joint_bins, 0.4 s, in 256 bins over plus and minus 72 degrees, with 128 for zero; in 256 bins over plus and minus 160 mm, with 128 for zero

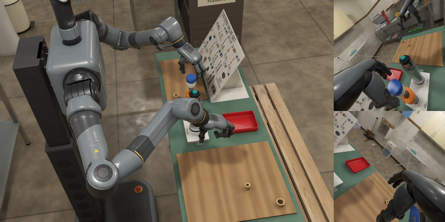R joints 6 75 -18 134 46 -64 45, 505 -265 248, 0 0 -100, 99 15 0, 85, tips 17 -4 124, 28 97 125, 6 97 125, -13 40 66. L joints 19 40 -27 134 42 -84 16, 484 95 258, 0 0 -100, -75 66 0, 62, tips 16 -8 124, 27 -86 125, 6 -86 125, -13 -40 66. Torso joints 777. Base. Camera 283 -1166 1310, 4 71 -70, 99 -14 -8

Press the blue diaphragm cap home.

128 128 128 128 128 128 128 224 128 128 128 128 128 128 128 128 128 128 128 128 120 136 155 127 149 125 112 165 128 128 128 128 128 128 128 128 128 128 128 128 128 128 128 128
